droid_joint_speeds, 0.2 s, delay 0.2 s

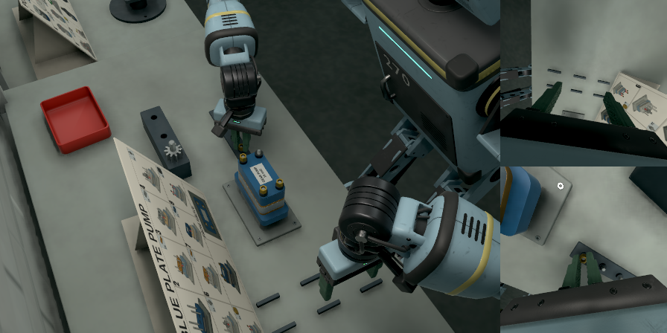R joints 114 37 -104 111 -95 77 28, 448 -148 27, 0 0 -100, 73 -69 0, 12. L joints 120 60 -82 106 97 -102 -42, 473 324 197, 0 0 -100, 100 1 0, 78. Torso joints 430. Base. Camera 775 598 992, -26 -55 -79, -90 44 -1

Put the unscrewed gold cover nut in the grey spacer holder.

[0.00, 0.00, 0.00, 0.00, -0.01, 0.00, 0.01, 0.75, 0.00, 0.00, 0.00, 0.00, 0.00, 0.00, 0.00, 0.29, 0.000, 0.000, 0.000, 0.00]
